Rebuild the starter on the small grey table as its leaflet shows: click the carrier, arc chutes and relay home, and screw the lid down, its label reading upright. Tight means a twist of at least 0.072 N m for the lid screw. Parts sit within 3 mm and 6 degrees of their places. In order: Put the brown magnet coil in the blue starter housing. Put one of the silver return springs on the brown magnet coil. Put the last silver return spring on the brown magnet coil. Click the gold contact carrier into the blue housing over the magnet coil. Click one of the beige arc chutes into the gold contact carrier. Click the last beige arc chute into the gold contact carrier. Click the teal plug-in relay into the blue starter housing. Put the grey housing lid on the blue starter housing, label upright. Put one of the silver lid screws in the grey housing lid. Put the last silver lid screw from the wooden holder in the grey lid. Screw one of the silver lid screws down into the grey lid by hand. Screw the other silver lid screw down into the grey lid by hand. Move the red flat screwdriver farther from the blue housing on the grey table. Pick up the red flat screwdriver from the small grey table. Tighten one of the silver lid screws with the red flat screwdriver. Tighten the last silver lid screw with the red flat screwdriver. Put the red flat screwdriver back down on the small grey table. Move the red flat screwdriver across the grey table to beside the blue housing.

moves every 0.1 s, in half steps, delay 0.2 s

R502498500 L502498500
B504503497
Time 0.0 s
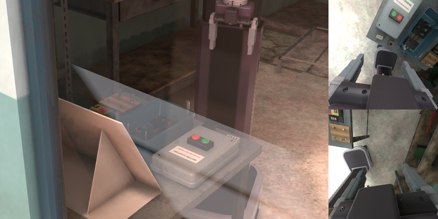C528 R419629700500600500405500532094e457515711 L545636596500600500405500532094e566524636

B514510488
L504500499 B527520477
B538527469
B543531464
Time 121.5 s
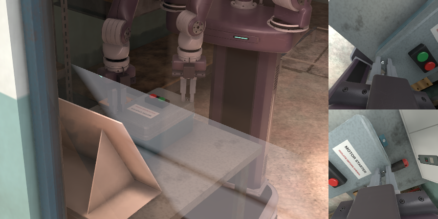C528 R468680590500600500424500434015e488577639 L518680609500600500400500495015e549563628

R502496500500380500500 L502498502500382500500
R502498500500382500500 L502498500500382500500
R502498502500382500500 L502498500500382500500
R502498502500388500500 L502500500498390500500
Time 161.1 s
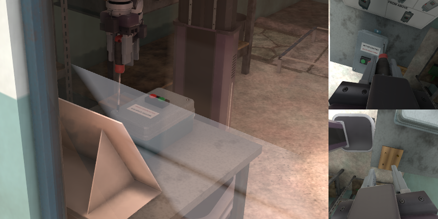C528 R475669654500600501471501404041e476544667 L470644594499600492415504552034e510543636

L500508500501476504500
L500508500500510500500
L500510500499544496500
L500510500500512500500
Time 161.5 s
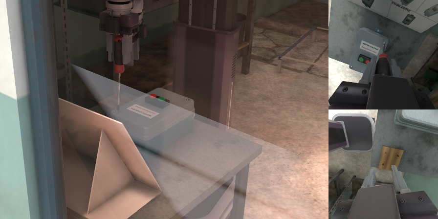C528 R475669654500600501471500404041e476544667 L469644594499600492410503544034e509544636

L500510500501468506500
L500510500500490502500
L500510502498534498500
L500510500500510500500
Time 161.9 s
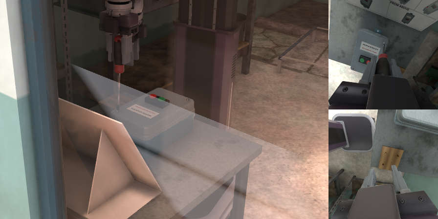C528 R475669654500600501471500404041e476544667 L469644594500600492412504548034e509544635

L502510500501466506500
L502510500499490504500
L500510502498534498500
L500510500500510500500
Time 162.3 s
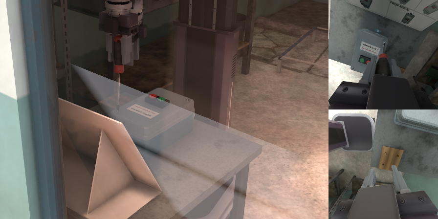C528 R475669654500600500471500404041e476544667 L469644593499600492411503545034e509544635

L500510500501466506500
L502510500500490502500
L500510500499542496500
L498512498501554494500
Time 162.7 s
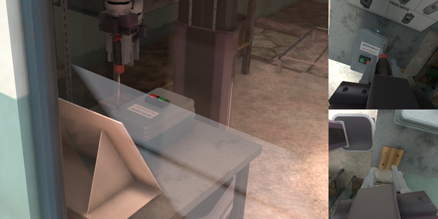C528 R475669654500600500471500404041e476544667 L469644593499600492412503548034e509544635

L499512496505538495500
L497512493507540495500
L497512491507552493500
L497512493505558495500
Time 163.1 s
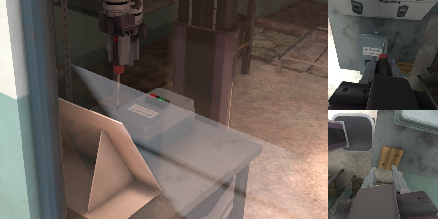C528 R475669654500600500471500404041e476544667 L469644592502600494430505571034e508546635

L498512498503552496500
L500512500500534498500
L500508502500514500500
L502508502
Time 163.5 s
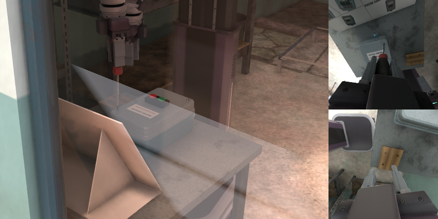C528 R475669654500600501471500404041e476544667 L468645591505600497462505592034e507549633

hold
L502508502500500500500
L502508502500486500500
L504506503502474502500
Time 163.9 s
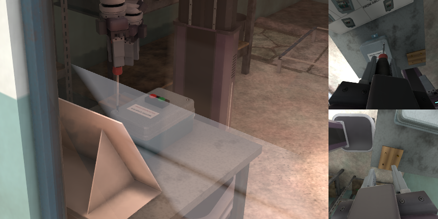C528 R475669654500600500471500404041e476544667 L468645591504600496463505593034e507549633

L504504501502478502500
L504502503
L504496503
L501492504
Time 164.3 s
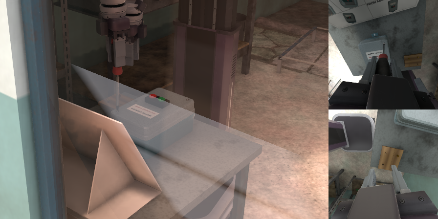C528 R475669654500600501471501404041e476544667 L468645591504600497451504587034e507549633

L502486502
L504478503
L510464504500498502500
L522452503497494504500
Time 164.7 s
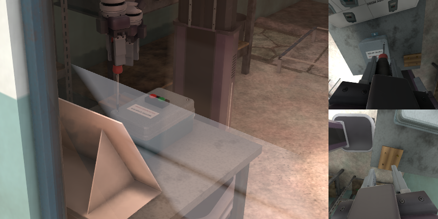C528 R475669654500600501471501404041e476544667 L468643591504600498451504587034e508548633

L558454503495488507500
L593464503493480509500
L613474502492474513500
L615482500490472513500
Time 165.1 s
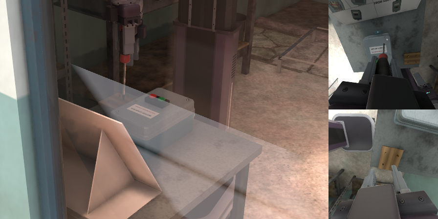C528 R475669654500600501471501404041e476544667 L476635591500600495446504584034e513539635

L617490500488470512500
L615498500486466512500
L615508500484464514500
L613518502482464513500
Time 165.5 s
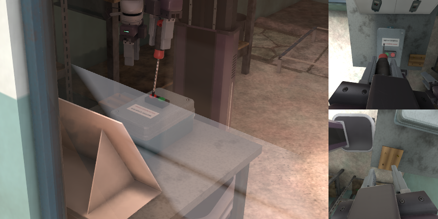C528 R475669654500600501471501404041e476544667 L500632591491599486429504570034e529525638

L598528505480466513500e545496499
L578536508478470513500
L568544505476474512500
L571558501472474514500
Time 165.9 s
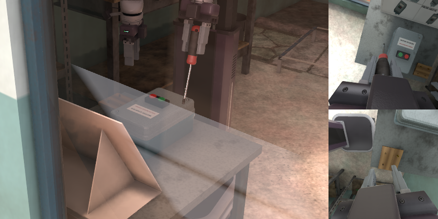C528 R475669654500600501471501404041e476544667 L521637591487594470414504550034e541521640

L565568498467474515500
L549574498465478517500
L531576495463484516500
L515576492463488516500
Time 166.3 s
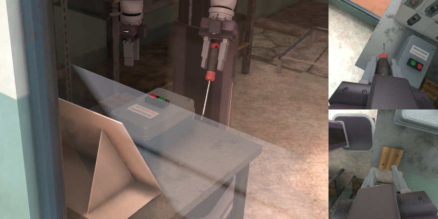C528 R475669654500600501471500404041e476544667 L534649591484584449406502534034e546530635

L505576493463492516500
L499574496463498516500
L498570502463500516500
L499566506461502516500
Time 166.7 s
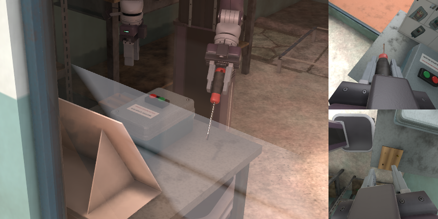C528 R475669654500600500471500404041e476544667 L537665588479566428403499526034e547554627

L500562510459504514500
L501558516460504512500
L503560521460504510500
L502562527462506508500
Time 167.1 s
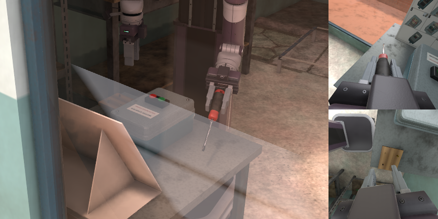C528 R475669654500600500471500404041e476544667 L536679588472541413404496529034e550583627

L500564528467506505500
L494564525475506504500
L491560519486506502500
L490548513494506501500
